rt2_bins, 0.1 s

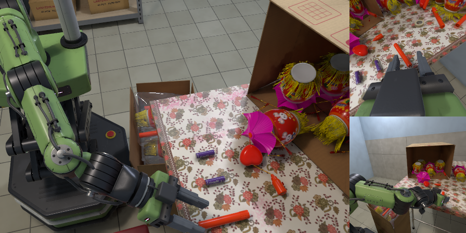R 630 381 63, 39 79 -47, 90 -44 0, 48. Camera 881 268 704, -63 15 -76, 24 97 0

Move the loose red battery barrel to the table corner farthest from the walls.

0 128 130 125 128 128 128 125
